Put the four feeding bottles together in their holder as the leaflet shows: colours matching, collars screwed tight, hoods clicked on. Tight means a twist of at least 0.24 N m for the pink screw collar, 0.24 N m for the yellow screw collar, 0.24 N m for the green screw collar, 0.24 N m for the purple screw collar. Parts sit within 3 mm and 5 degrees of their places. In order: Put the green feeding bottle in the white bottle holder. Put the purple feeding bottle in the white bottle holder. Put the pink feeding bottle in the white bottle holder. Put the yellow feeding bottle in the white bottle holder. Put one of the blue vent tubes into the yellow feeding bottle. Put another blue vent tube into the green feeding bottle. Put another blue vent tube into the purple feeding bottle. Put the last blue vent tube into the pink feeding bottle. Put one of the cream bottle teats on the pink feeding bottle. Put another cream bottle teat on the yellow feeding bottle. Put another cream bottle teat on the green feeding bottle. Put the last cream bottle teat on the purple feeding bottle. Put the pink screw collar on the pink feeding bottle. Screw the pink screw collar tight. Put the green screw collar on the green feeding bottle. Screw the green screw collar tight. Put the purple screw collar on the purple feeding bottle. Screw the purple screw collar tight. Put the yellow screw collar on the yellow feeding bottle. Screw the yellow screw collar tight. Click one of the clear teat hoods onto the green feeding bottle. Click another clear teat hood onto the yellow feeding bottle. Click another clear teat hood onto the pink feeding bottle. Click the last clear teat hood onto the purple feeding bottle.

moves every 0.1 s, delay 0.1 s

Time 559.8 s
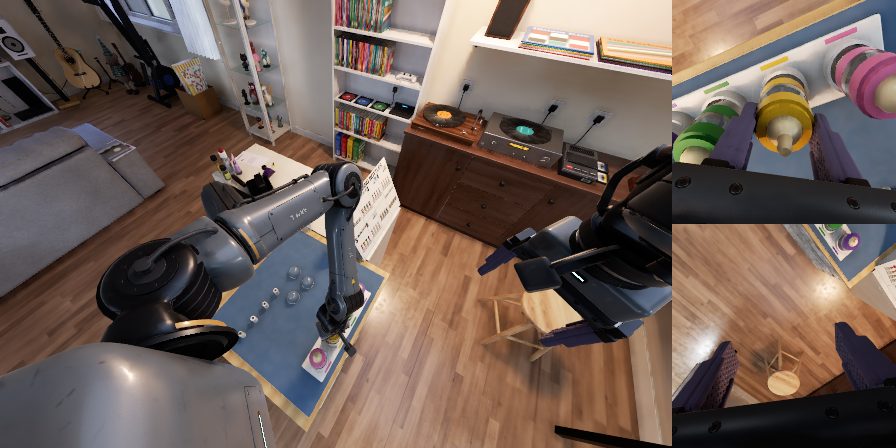C554 R562576274499600500459500591094e532496198 L496709287500600498406500466051e499583340

L500503499500543500500
L500503499500537499500
L500503499499528499500
L500503499499515500500
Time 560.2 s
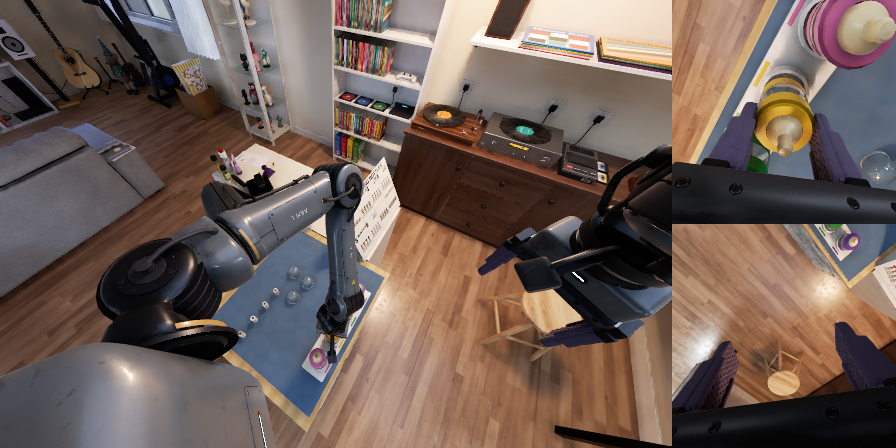C554 R562576274499600500459500591094e532496198 L495709288500600499403500524051e500583339

L500503499500505500500
hold
hold
L500500500500500500500
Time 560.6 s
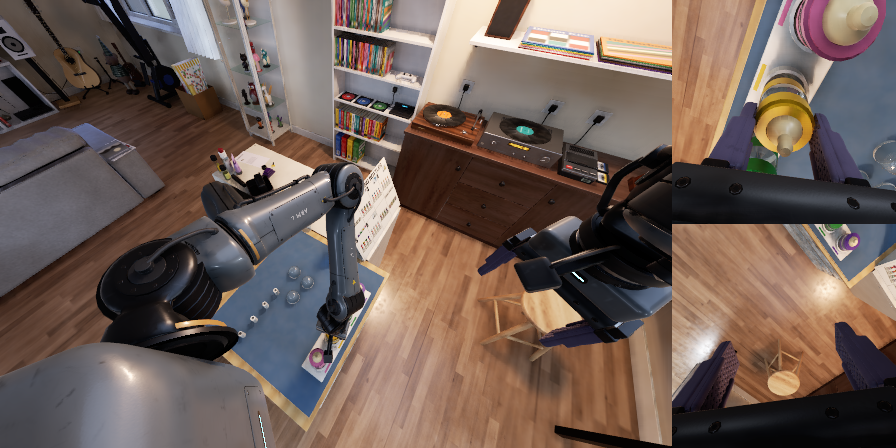C554 R562576274499600500459500591094e532496198 L495709288499600499405499532051e500583339

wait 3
L500500500500500500515
L500500500500500500513
hold
hold
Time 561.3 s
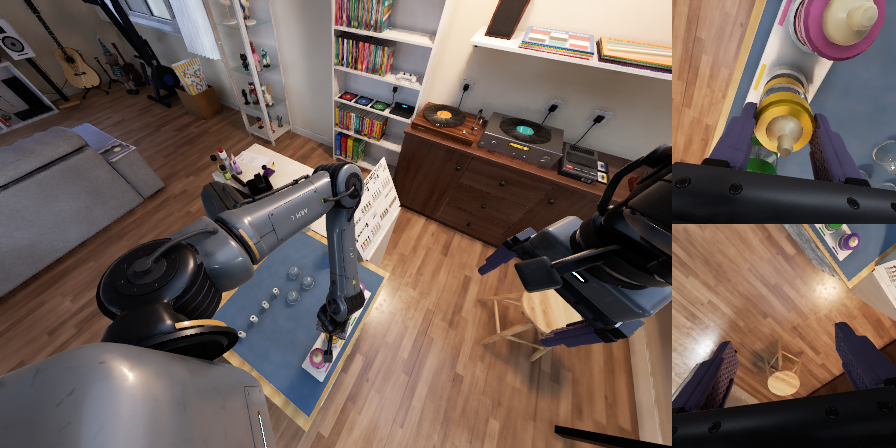C554 R562576274499600500459500591094e532496198 L495709288499600499405499532051e500583339

hold
hold
L500500499500499500500
L500500499499487499500e481511511
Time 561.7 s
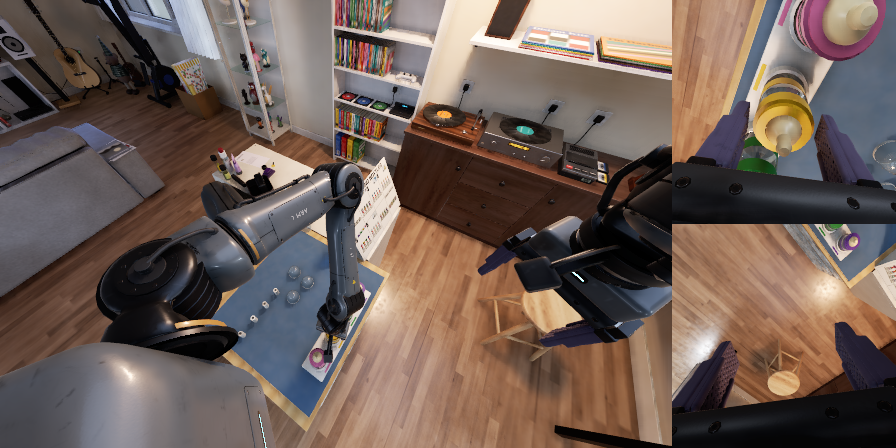C554 R562576274499600500459500591094e532496198 L495709288499600499405499532064e500583339

L499500499499471499500e458525523
L498501500500457500500e444537523
L500501501500448500500e446536515
L500501502501444500500
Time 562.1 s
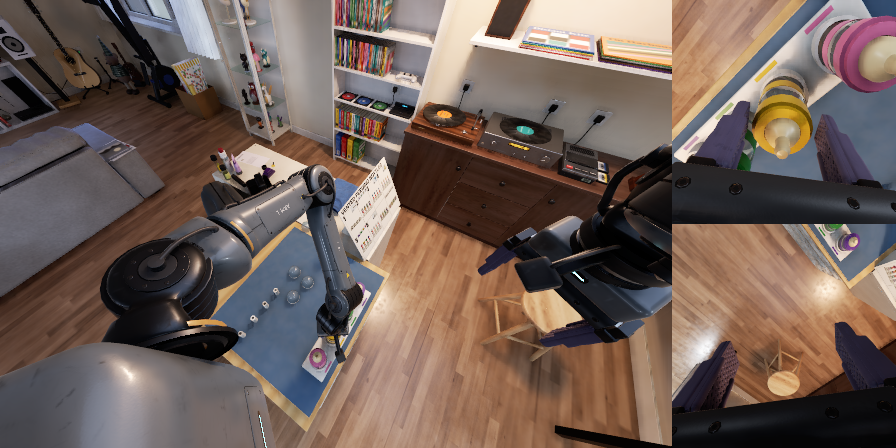C554 R562576274499600500459500591094e532496198 L495709287500600498402500482064e484593347

L500500502501443500500
L501500499500443500500
L499500500500443500500
L500500500500443500500
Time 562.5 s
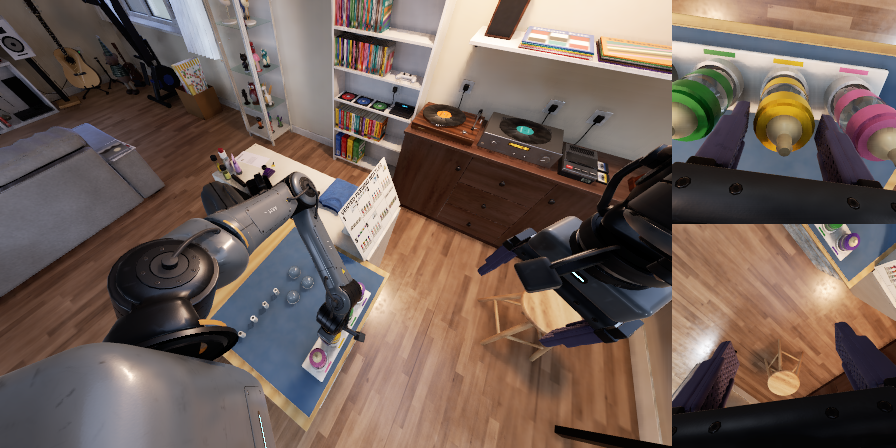C554 R562576274499600500459500591094e532496198 L496709287501600499451500413064e473601349

L500500500500443500500
L500501500500443500500
L500501499500443500500e491508498
L500500499500443500500
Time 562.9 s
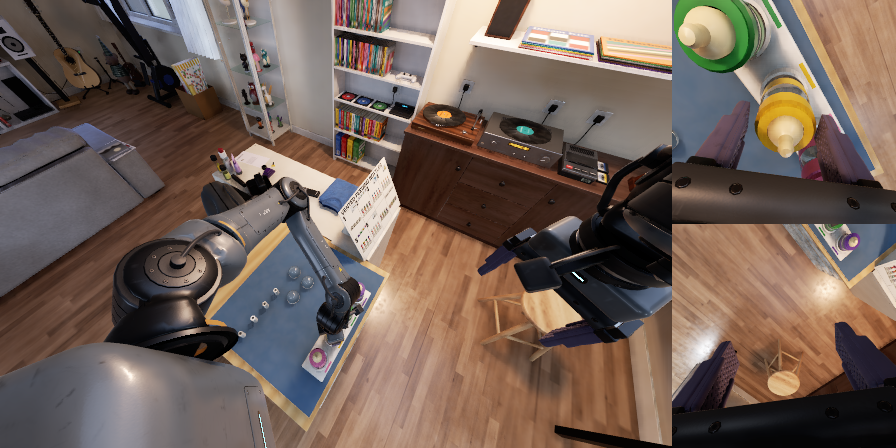C554 R562576274499600500459500591094e532496198 L497709288501600500536500407064e466605349

L501499500501443500500
L499500500501443500500
L500500499500444500500e491507498
L499500500500444500500
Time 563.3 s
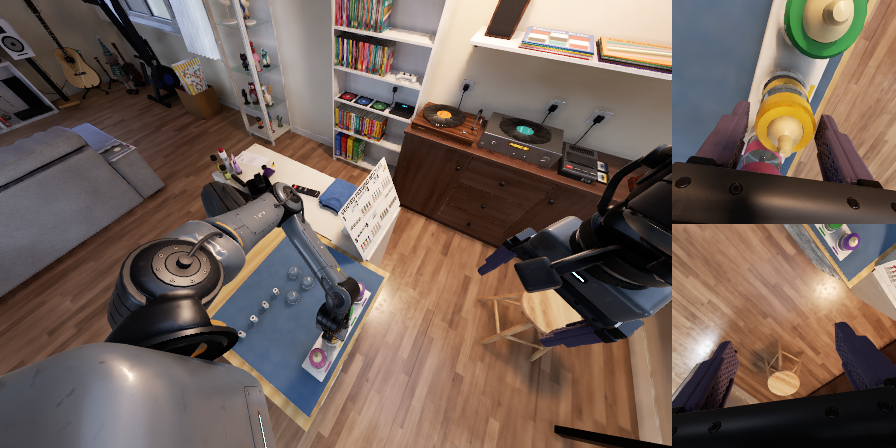C554 R562576274499600500459500591094e532496198 L497709288500600502595500468064e462609348

L500500500500443500500
L499501500500443500500
L500500500500443500500e493506498
L500500500500443500500
